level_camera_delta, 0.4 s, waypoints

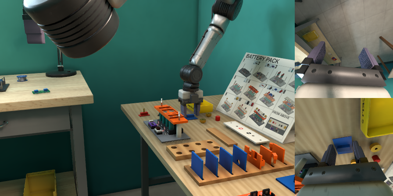R 182 417 1263, 0 100 0, 96 0 27, 49. L -229 45 714, 0 100 0, -23 0 -97, 94. Base. Camera 439, 0 26 96, 100 1 0

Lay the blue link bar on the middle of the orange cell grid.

R499503500500500500473 L500500500
